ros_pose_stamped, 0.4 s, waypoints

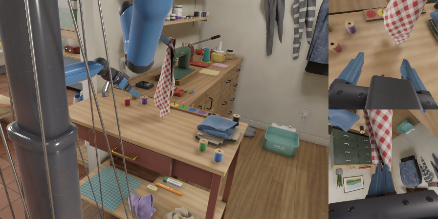R 580 7 1226, 61 -56 -56, 68 74 0, 2. L 470 113 974, 67 -32 -67, -43 -90 0, 80. Base. Camera -492 -530 1419, 82 40 -42, 46 -88 7
right_pose: {position: {x: 0.5804, y: 0.0065, z: 1.2257}, orientation: {x: 0.320, y: 0.823, z: -0.169, w: 0.438}}
right_gripper: {position: 0.0021}
left_pose: {position: {x: 0.4700, y: 0.1135, z: 0.9737}, orientation: {x: 0.891, y: -0.199, z: 0.397, w: 0.088}}
left_gripper: {position: 0.0800}
base: {forward: 0.0000, left: 0.0000, turn_left: 0.000}

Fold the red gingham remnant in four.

right_pose: {position: {x: 0.5817, y: 0.0083, z: 1.2257}, orientation: {x: 0.380, y: 0.797, z: -0.136, w: 0.450}}
right_gripper: {position: 0.0000}
left_pose: {position: {x: 0.4698, y: 0.1135, z: 0.9740}, orientation: {x: 0.891, y: -0.199, z: 0.397, w: 0.088}}
base: {forward: 0.0001, left: 0.0001, turn_left: 0.000}
